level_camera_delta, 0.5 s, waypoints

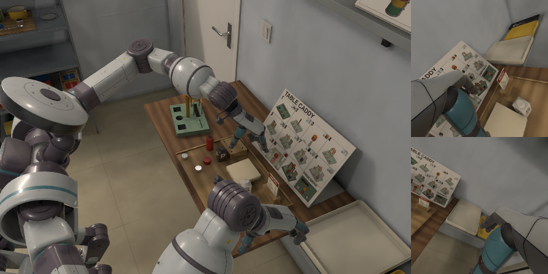R 161 786 476, 0 100 0, 96 0 28, 119, tips 21 -14 152, 30 130 154, 6 130 155. L 177 958 1001, 1 100 1, -99 1 16, 82, tips 22 14 152, 22 -124 155, 9 -54 93. Camera 1122, 0 67 74, 100 0 0

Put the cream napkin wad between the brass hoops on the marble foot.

R501499500t500500500m500500500 L495533491500565501500t500500500i500495498m500500500
